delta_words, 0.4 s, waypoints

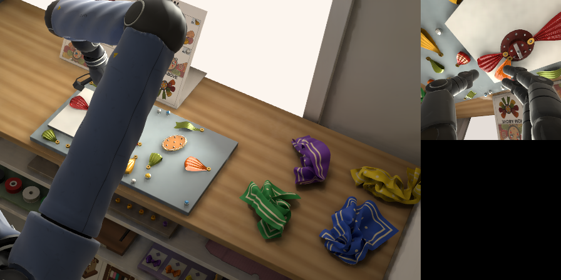R -140 1347 1356, 32 95 1, -41 13 90, 49, tips 0 -37 176, 15 34 178, -15 35 178. Camera 1416, 6 73 68, 100 -8 0

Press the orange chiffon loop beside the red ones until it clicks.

R right 2 down 2 away 2 tipaway 0 open 2t500500501i500505501m500501499
